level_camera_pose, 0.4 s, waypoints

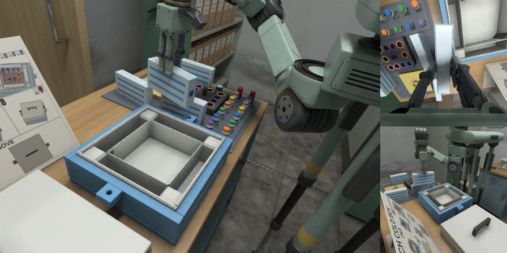R -19 236 601, -1 100 1, -66 0 -75, 33. Base. Camera 1260, 8 58 81, 99 -13 0
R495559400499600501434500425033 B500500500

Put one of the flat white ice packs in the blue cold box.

R505566377500600500452500412023
